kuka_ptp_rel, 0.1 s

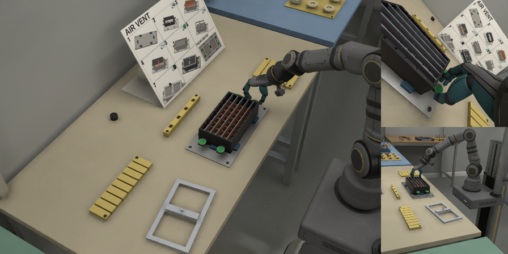R joints 49 9 22 118 38 23 -59, 472 -147 907, 3 0 -100, 100 0 3, 28, tips 12 19 104, 20 59 106, 6 59 105. Torso joints 474. Base. Camera 76 924 1922, 36 -60 -71, -86 -50 -2

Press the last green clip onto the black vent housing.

PTP_REL {A1 -0.48, A2 -0.31, A3 -0.46, A4 -0.27, A5 -1.55, A6 0.55, A7 1.52}
GRIP(28.0)
